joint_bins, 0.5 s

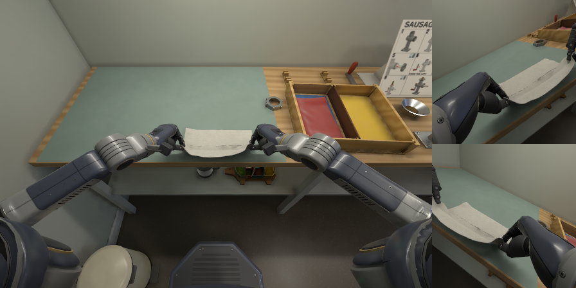R joints 74 58 -103 118 37 -46 49, 457 -123 918, 12 36 -92, 96 18 19, 0, tips 15 42 124, 17 51 125, 6 45 63, -10 43 56, -22 42 51. L joints 72 59 -104 119 35 -46 53, 456 117 920, 12 -36 -92, -97 17 -19, 0, tips 14 -41 125, 17 -50 125, 6 -45 63, -10 -43 56, -22 -42 51. Torso joints 583. Base. Head 0 55. Camera 105 0 1433, 57 0 -82, 0 -100 0

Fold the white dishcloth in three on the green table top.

93 141 162 103 172 90 150 0 128 128 128 128 128 128 128 128 128 128 128 128 128 128 128 92 144 161 103 177 93 150 0 128 128 128 128 128 128 128 128 128 128 128 128 128 128 128 128 128 128 128 128 128
